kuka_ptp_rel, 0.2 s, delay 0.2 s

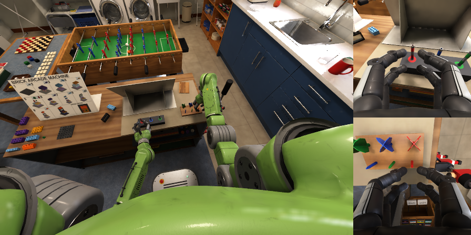R joints 7 -3 63 39 137 124 -141, 539 -255 851, 0 0 -100, 2 -100 0, 18, tips 18 -17 147, 18 17 147, -18 17 146, -18 -17 146. L joints -23 -42 28 96 106 39 -27, 479 163 842, 92 14 -35, 15 -99 0, 20, tips 18 18 146, 18 -18 146, -18 -18 146, -18 18 147. Torso joints 721. Base. Camera 98 -11 1551, 49 -8 -87, -16 -99 0

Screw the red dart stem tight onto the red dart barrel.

R: PTP_REL {A1 0.10, A2 0.34, A3 -0.38, A4 -0.16, A5 0.17, A6 -0.27, A7 0.07}
R: GRIP(17.2)
L: PTP_REL {A1 0.08, A2 -0.01, A3 0.11, A4 -0.08, A5 0.41, A6 -0.14, A7 -0.29}
